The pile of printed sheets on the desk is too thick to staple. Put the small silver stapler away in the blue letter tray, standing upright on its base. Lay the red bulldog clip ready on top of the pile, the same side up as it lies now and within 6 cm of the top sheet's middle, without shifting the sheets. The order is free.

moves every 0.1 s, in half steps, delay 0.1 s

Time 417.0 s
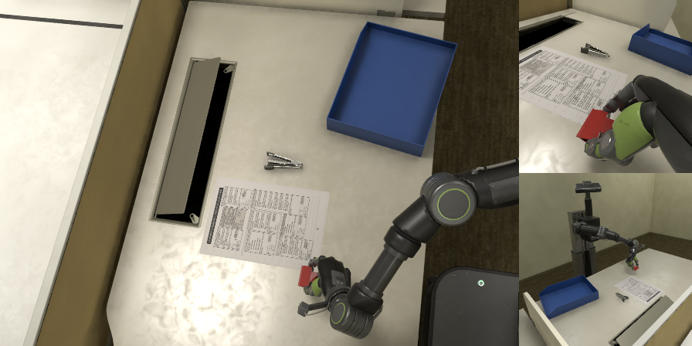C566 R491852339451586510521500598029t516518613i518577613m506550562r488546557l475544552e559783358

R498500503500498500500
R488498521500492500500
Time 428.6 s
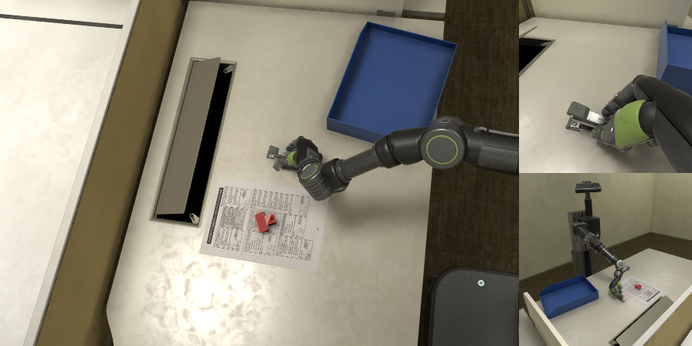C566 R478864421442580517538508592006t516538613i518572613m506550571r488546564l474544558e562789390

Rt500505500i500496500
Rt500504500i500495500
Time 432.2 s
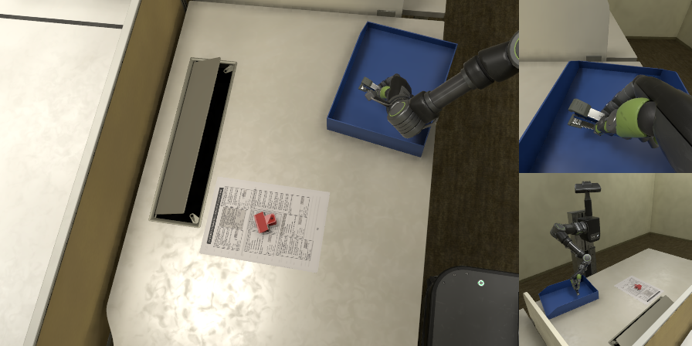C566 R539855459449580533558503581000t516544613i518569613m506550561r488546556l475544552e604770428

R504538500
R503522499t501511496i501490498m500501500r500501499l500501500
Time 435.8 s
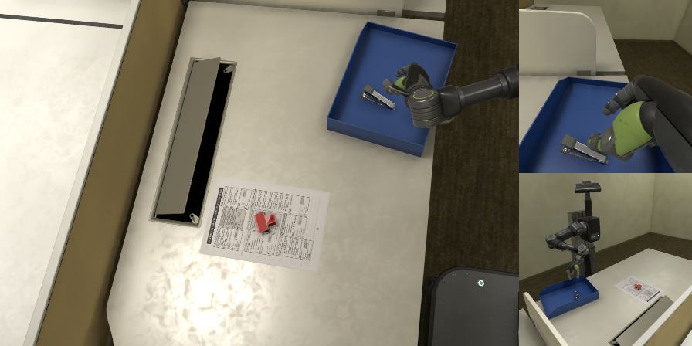C566 R547835456449580533558503581021t516525614i517575613m507550571r488546564l474544558e631794428

hold
hold
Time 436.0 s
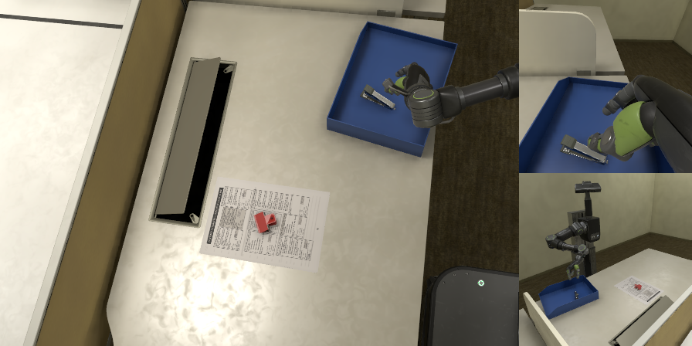C566 R547835456449580533558503581021t516525614i517575613m507550571r488546564l474544558e631794428

hold
hold
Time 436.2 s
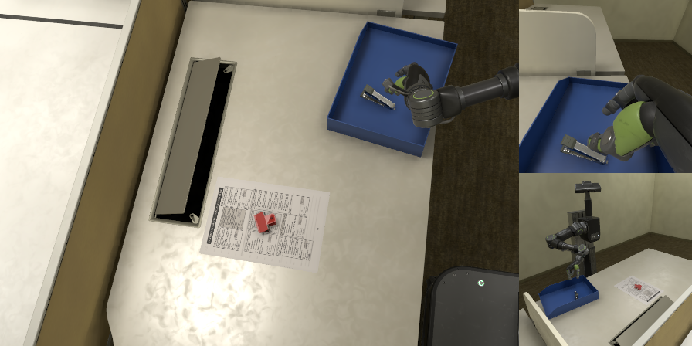C566 R547835456449580533558503581021t516525614i517575613m507550571r488546564l474544558e631794428

done
